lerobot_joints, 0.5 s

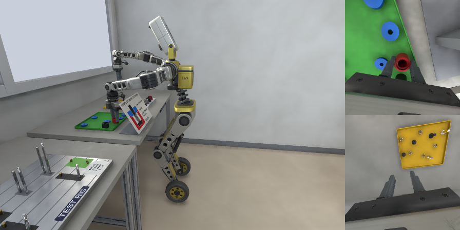R joints 106 20 -96 68 -76 95 -136, 530 -102 214, 0 0 -100, -9 100 0, 40. L joints 80 86 -92 112 -95 79 -99, 353 409 35, 0 0 -100, -82 58 0, 39. Torso joints 377. Base. Camera -151 1414 449, 12 -93 -34, -99 -13 0
{"right_j1.pos": 106.4, "right_j2.pos": 19.6, "right_j3.pos": -95.8, "right_j4.pos": 68.4, "right_j5.pos": -75.8, "right_j6.pos": 95.5, "right_j7.pos": -136.4, "right_grip.pos": 36, "left_j1.pos": 79.6, "left_j2.pos": 85.6, "left_j3.pos": -92.1, "left_j4.pos": 111.6, "left_j5.pos": -95.3, "left_j6.pos": 78.7, "left_j7.pos": -98.8, "left_grip.pos": 35, "t1.pos": 377.0, "forward.pos": 0.0, "left.pos": 0.0, "turn_left.pos": 0.0}

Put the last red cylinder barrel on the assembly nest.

{"right_j1.pos": 106.4, "right_j2.pos": 19.6, "right_j3.pos": -95.8, "right_j4.pos": 68.4, "right_j5.pos": -75.8, "right_j6.pos": 95.5, "right_j7.pos": -136.4, "right_grip.pos": 36, "left_j1.pos": 83.2, "left_j2.pos": 84.8, "left_j3.pos": -87.5, "left_j4.pos": 115.2, "left_j5.pos": -92.2, "left_j6.pos": 86.4, "left_j7.pos": -95.1, "left_grip.pos": 30, "t1.pos": 377.0, "forward.pos": 0.0, "left.pos": 0.0, "turn_left.pos": 0.0}
